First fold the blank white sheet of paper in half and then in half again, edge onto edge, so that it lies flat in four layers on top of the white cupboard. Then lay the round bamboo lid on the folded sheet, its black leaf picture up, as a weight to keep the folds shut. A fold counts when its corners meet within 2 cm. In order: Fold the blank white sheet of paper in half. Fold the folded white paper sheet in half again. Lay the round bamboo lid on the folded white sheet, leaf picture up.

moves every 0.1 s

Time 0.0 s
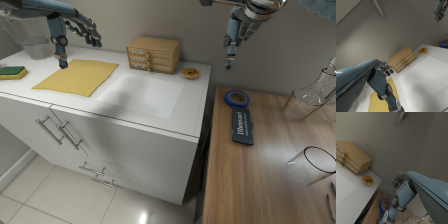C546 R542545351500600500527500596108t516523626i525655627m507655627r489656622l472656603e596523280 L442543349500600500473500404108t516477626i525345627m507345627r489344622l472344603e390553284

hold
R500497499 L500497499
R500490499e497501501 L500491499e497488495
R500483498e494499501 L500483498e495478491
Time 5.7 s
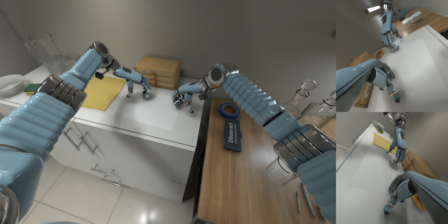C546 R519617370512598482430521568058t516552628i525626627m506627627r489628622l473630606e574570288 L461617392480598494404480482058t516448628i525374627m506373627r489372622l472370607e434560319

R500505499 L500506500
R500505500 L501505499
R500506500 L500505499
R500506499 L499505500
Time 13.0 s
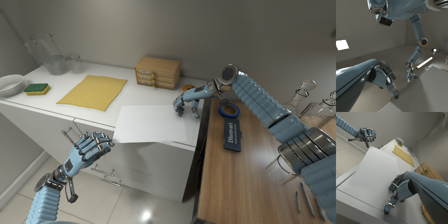C546 R523619362516598489410519538058t516552628i525626627m507626627r489628622l473630606e576571288 L443624323568533566457590499040t516439628i525383627m506383627r489381622l472378606e427613240

hold
L500500501
hold
hold
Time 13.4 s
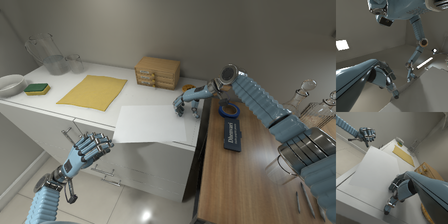C546 R523619362516598489409519538058t516552628i525626627m507626627r489628622l473630606e576571288 L443624323568532566457590500040t516439628i525383627m506383627r489381622l472378606e427613240

L506504510
L512506519
L514505522
Rm499505502 L514501520
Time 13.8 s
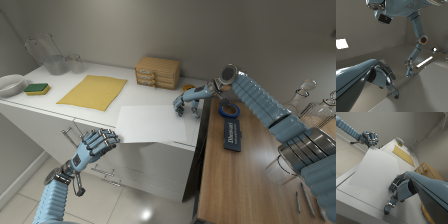C546 R523619362516598489409519538058t516552628i525626627m507626627r489628622l473630606e576571287 L448626330568532566458591500040t516439628i525383627m506383627r489381622l472378606e429614246

L513499519
L513498518t500497499i500505500m500505500r500505500l500505500
L508497512
L503497507t500493500i500510500m500510500r500510500l500510500
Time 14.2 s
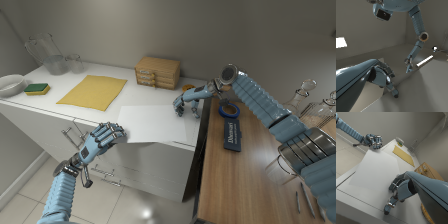C546 R523619362516598489409519538058t516552628i525627627m506626627r489628622l473630606e576571287 L452624336568532566458591500033t516436627i525387628m506387627r489386622l472383606e431614250

L500496503t500490500i500505500m500505500r500510500l500510500e497499498
L500494502t500493501i500505500m500505500r500505500l500505500
L500491501t500494499i500505500m500505500r500505500l500505500
L501489500i500505500r500505500l500505500
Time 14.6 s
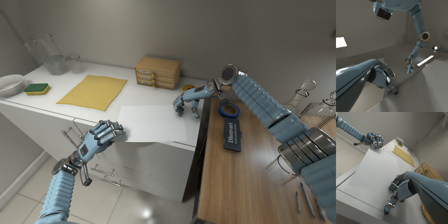C546 R523619362516598489409519538058t516552628i525626628m506626627r489628622l473630606e576571287 L452621337568533566457590499016t517427627i525395628m506395627r489394622l472392606e430614249

L500493500i500505500m500505500
L500498501i500505500m500505500r500505500l501505500
Ri500499500 L500500501i500506500m500505500r500505500l501506500
Rm500504501 Lt499495500i500506500m500505500r500505500
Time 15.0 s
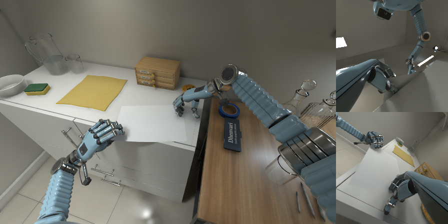C546 R523619362516598489409519538058t516552628i525626627m506626627r489628622l473630606e576571287 L452620337568532566457590499008t517425626i525401628m506401627r489401622l473399606e430614248

Lt499495500i500506500m500505500r500505500l500505500
Lt500496500i500506500m500505500r500505500l500505500
Li500506500m500505500r500505500l500505500
Ri500500501m500505502 Lt500494498i500505500m500504500r500505500l500504500
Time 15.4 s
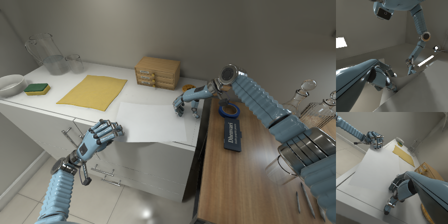C546 R523619362516598489409519538058t516552628i525626627m506626627r489628622l473630606e576571287 L452620337568532566457590500000t516421627i526408628m506407627r489407622l473405607e430614248

L500501501m500504500
Lt500498499m500499500
Lt500496499i499504499m500500499
Ri501500500 Lt501494498i498505498m500501499
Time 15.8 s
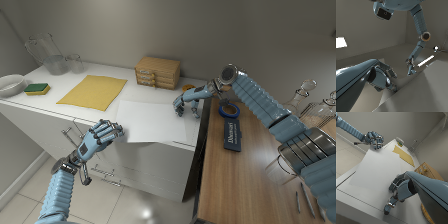C546 R523619362516598489409519538058t516552628i525626627m506626627r489628622l473630606e576571287 L452620337568532566457591500000t516421626i526409628m506407627r489410622l472407607e430614249

Lt501492497i498505498
hold
hold
hold
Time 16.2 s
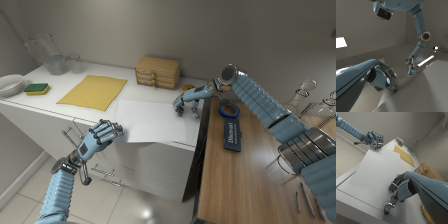C546 R523619362516598489409519538058t516552628i525626627m507626627r489628622l473630606e576571287 L452620337568532566457590500000t516420626i525409628m506407627r489410622l472407607e430614249

Ri500500501
hold
hold
hold
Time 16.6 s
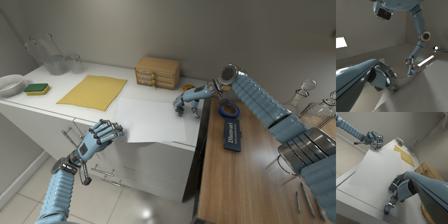C546 R523619362516598489409519538058t516552628i525626627m507626627r489628622l473630606e576571287 L452620337568532566457590500000t516420626i525409628m506407627r489410622l472407607e430614248

hold
hold
hold
Rm499505502
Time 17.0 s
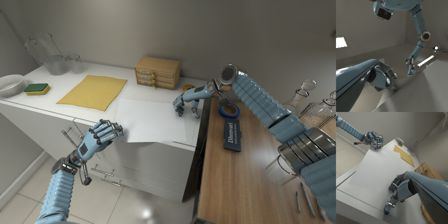C546 R523619362516598489409519538058t516552628i525626627m507626627r489628622l473630606e576571287 L452620337568532566457590500000t516420626i525409628m506407627r489410622l472407607e430614249

hold
hold
hold
hold
hold
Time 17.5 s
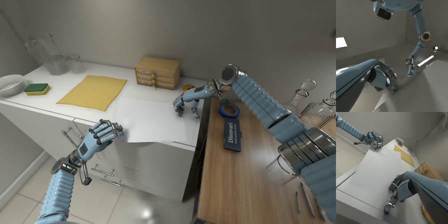C546 R523619362516598489409519538058t516552628i525626627m506626627r489628622l473630606e576571287 L452620337568532566457591500000t516420626i525409628m506407627r489410622l472407607e430614249

Rm500505502
hold
hold
hold
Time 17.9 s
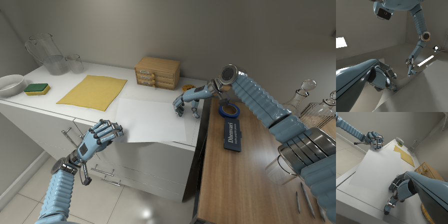C546 R523619362516598489409519538058t516552628i525626627m506626627r489628622l473630606e576571287 L452620337568532566457591500000t516420626i525409628m506407627r489410622l472407607e430614249

hold
hold
hold
hold
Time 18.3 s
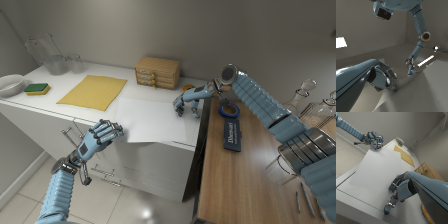C546 R523619362516598489409519538058t516552628i525626627m506626627r489628622l473630606e576571287 L452620337568532566457590500000t516420626i525409628m506407627r489410622l472407607e430614249

L501491501499500508500
L503482501499500515500
L507477500500500517500
Ri500499500 L510478500500500517500t501494498
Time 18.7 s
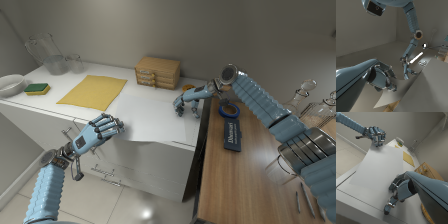C546 R523619362516598489409519538058t516552628i525626627m506626627r489628622l473630606e576571288 L454613337560547565440580499000t516420626i525409628m506407627r489410622l472407607e427613243

L512479500500500518500
L515479501500500518500
L518480501501500517500e482491493
L521482500501500517500
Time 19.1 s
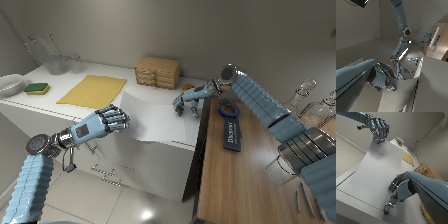C546 R523619362516598489409519538058t516552628i525626627m506626627r489628622l473630606e576571288 L460606337545561565420560498000t516420626i525409628m506407627r489410622l472407607e419610239

L523483500500500517500
Ri500500501 L525485500500500517500
L527487500500500517500
L529488500500501517500
